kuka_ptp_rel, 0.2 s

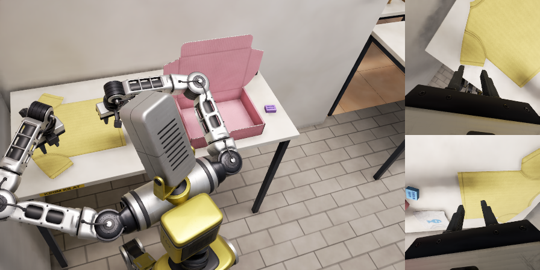R joints 117 10 -90 87 -82 92 -100, 455 19 157, 32 -1 -95, 5 100 1, 38. L joints 112 54 -86 101 -81 104 -120, 448 260 148, 17 3 -99, 20 -98 0, 38. Torso joints 229. Base. Camera -439 330 1196, 48 -42 -77, -56 -82 9

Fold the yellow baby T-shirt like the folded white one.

R: PTP_REL {A1 -3.35, A2 0.29, A3 -0.98, A4 -0.27, A5 1.36, A6 -0.58, A7 2.39}
L: PTP_REL {A1 -3.03, A2 0.90, A3 -1.01, A4 1.12, A5 -0.53, A6 -1.72, A7 1.50}
